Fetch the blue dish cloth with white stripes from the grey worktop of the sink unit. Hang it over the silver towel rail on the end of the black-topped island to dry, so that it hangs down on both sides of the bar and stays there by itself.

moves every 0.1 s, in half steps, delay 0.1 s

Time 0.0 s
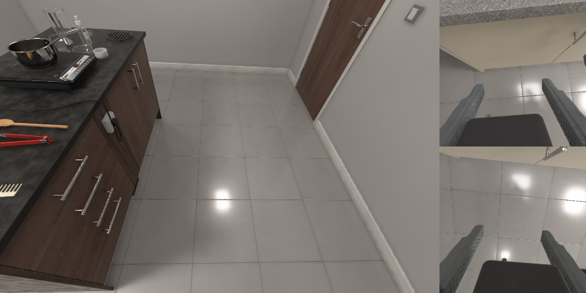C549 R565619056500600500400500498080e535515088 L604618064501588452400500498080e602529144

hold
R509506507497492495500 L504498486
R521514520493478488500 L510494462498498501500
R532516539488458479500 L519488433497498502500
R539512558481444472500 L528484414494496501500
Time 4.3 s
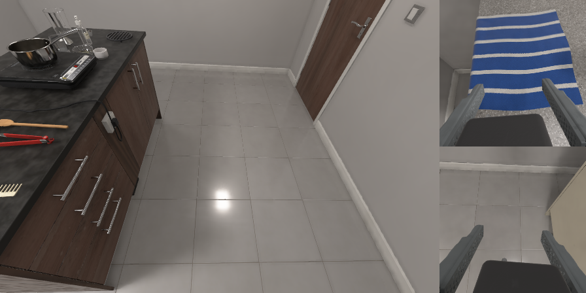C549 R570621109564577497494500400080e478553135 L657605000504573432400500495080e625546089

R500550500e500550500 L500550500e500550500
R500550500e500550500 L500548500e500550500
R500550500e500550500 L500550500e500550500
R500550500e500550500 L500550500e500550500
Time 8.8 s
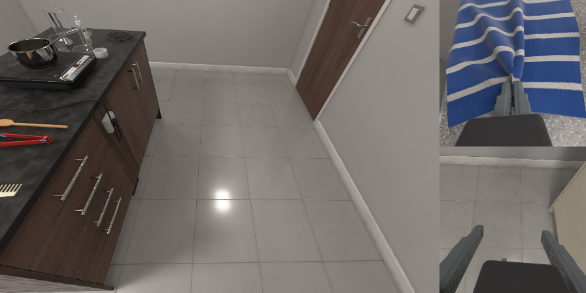C549 R570641109564577497495500400080e477575135 L657625000504572431400501495003e625566087

L501350537447488497500
L499346542449488496500
L501344548450488495500
L500346551455488494500
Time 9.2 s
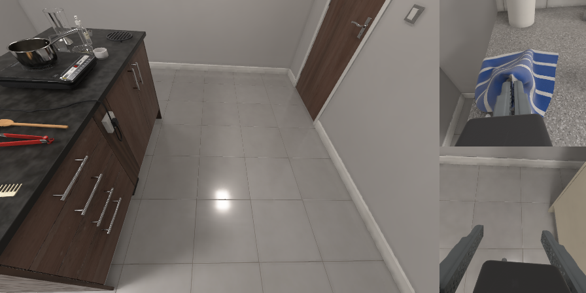C549 R570641109564577497495500400080e477575135 L658600000511549414401500488003e617575103

L502348555456488493500
L512358567463482492500
L528374586469472491500
L545404608477462493500
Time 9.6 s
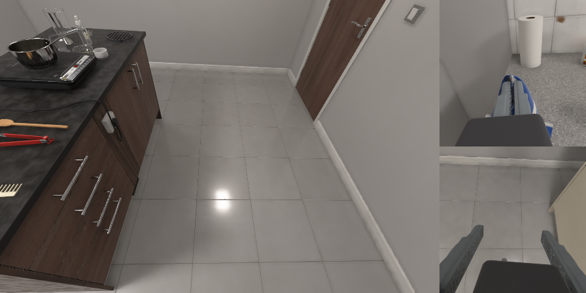C549 R570641109564577497495500400080e477575135 L659573010520525405402500479003e612579114

L561432627483454494500
L568460639489446497500
L566476647494442497500
L563488646496440498500
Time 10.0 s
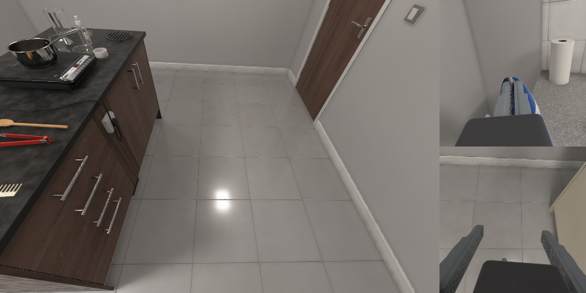C549 R570641109564577497495500400080e477575135 L668560031545514412411500455003e603580124

L565494641499440498500
L570496630499440498500
L576496620499440498500
L575496616498440497500
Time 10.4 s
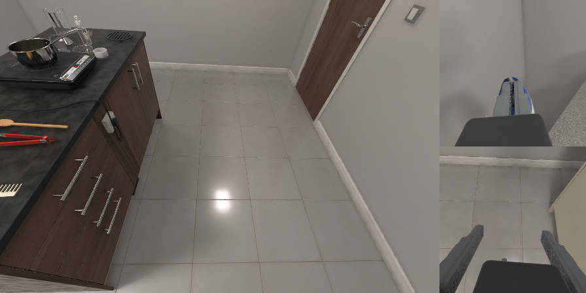C549 R570641109564577497495500400080e477575135 L680559055573513433432500427003e594579132

L572496613498440497500
L561496603497446495500
L550496589497454495500
L533496564498468497500
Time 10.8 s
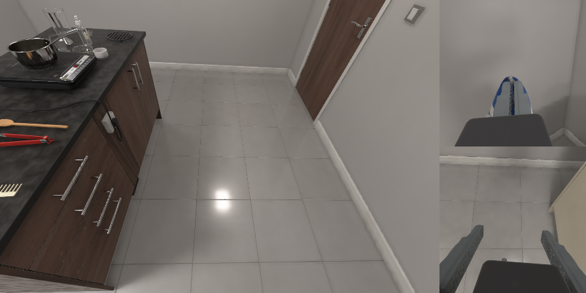C549 R570641109564577497494500400080e477575135 L692558075592510461461500408003e593579133

L517498536499482498500
L505498513
hold
hold
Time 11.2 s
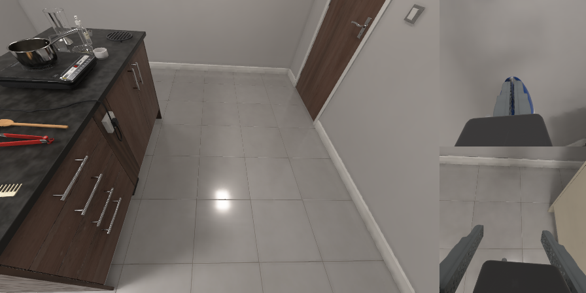C549 R570641109564577497494500400080e477575135 L697558083596509474474500403003e594579132

hold
hold
B497501502
B492503506
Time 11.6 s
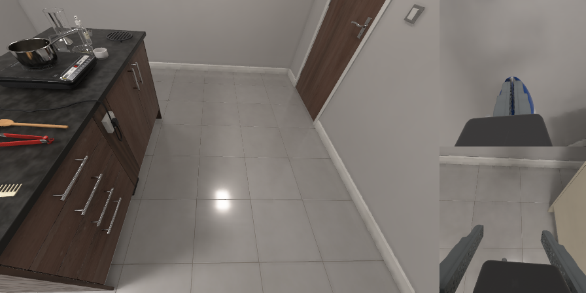C549 R570641109564577497494500400080e477575135 L697558083596509475474500403003e594579132

B486505511
B481508515
B476510519
B471511523
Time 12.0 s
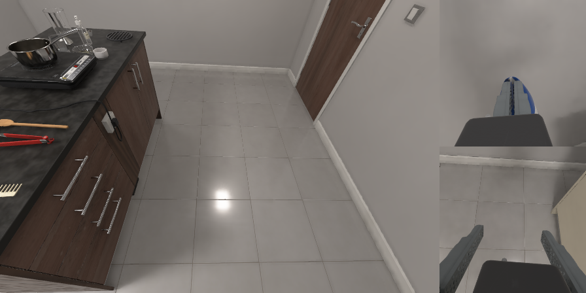C549 R572641114564577499497500400080e479575138 L700558092597509477477500403003e596579138

B466512527
B461514531
L501500502 B456516534
B452517537
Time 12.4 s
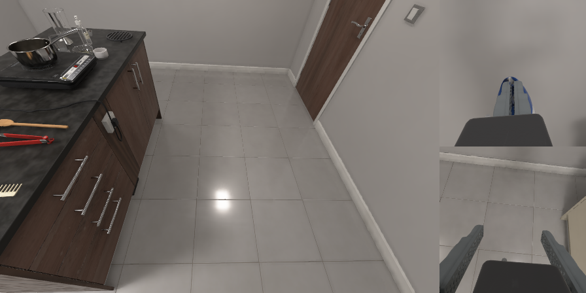C549 R578641130564577504505500400080e483575147 L707558118599509485485500401003e599579156

B448518540
B445520543
B442521546
B439521548
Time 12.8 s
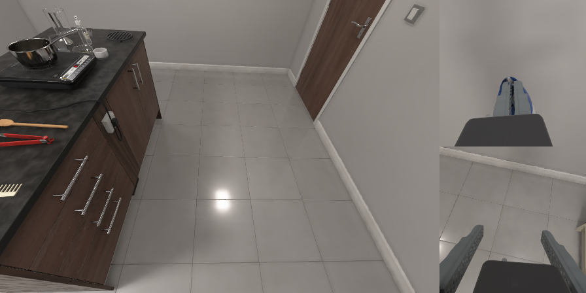C549 R584641156563577511517500402080e488575161 L713558159600509497497500400003e602579184

L498500501500498500500 B436522550
B434523552
B432524553
B431524554
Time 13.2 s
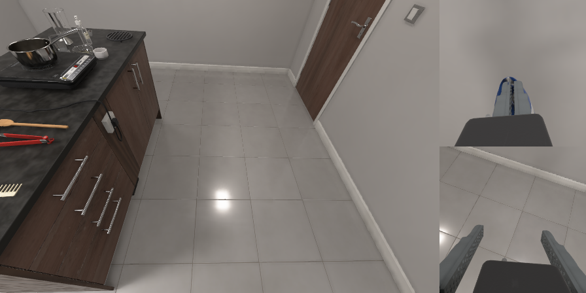C549 R587641188561577521532500405080e491575178 L714558211599509512512500401003e601579219

B430524554
B430524555
B430524555
B430524555
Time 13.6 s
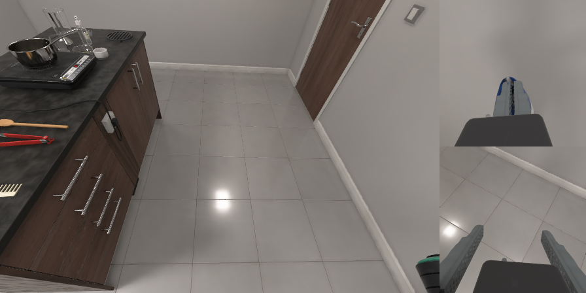C549 R585641224557577530547500412080e492575198 L707558267596509528528500404003e593579256

B431523554
B432523553
B434523551
B436522550
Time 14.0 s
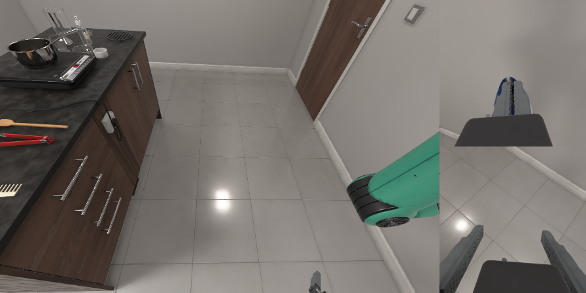C549 R577641258551577539561500421080e489575218 L690558321590509544544500410003e580579291

B439521548
B442521546
B445520543
B448518540
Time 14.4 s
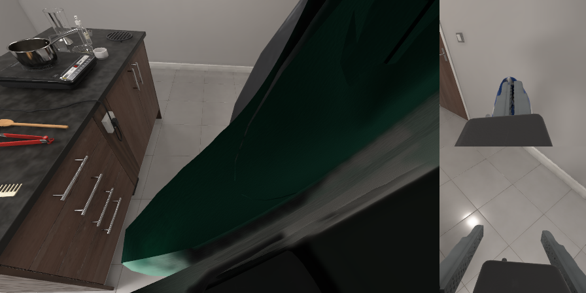C549 R565641287545577546572500430080e484575235 L668558366582509556556500417003e563579321

B452517537
B457516534
B462514531
B466513527
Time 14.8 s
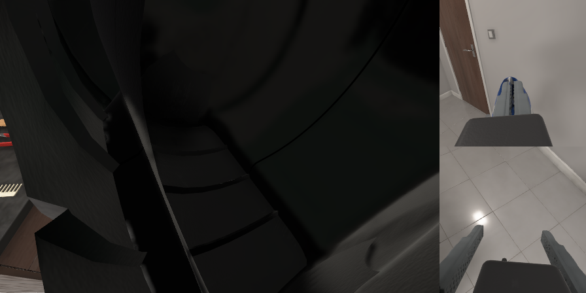C549 R553641309539577551579500439080e479575248 L646558399575509565565500424003e547579342

B471511523
B476509519
B481507515
B486505511
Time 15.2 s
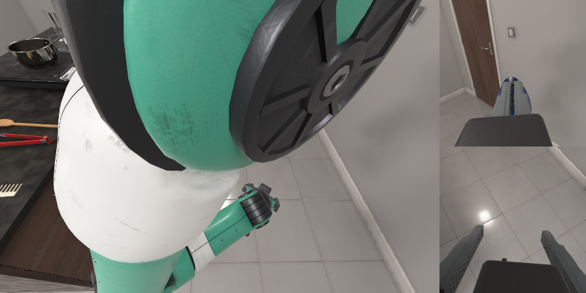C549 R544641322535577554583500445080e475575255 L630558418570509571571500429003e536579354

B492503507
B497502503
B499504502
B499509506
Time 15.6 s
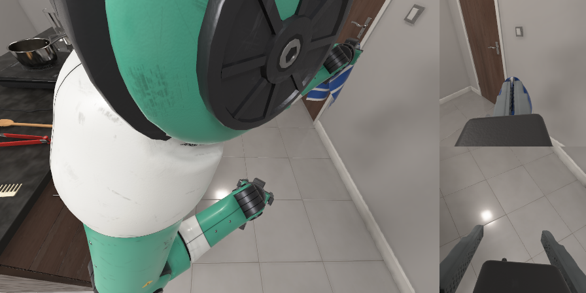C549 R541641325534577554585500447080e473575257 L625558424569509572573500431003e532579358

B498515511
B497520516
B496526520
B495532524
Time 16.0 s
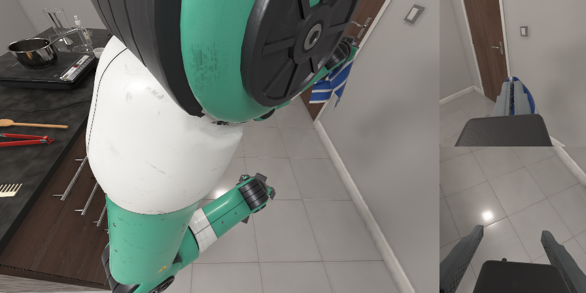C549 R543641331532577555586500449080e477575261 L624558432566509574575500433003e533579364

B494537528
B493541532
B493546536
B492550539
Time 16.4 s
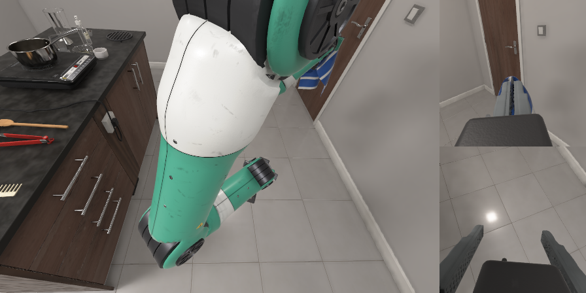C549 R546641348528577558590500457080e487575273 L619558455560509579580500440003e534579379

B491554542
B490558545
B489562548
B488565550
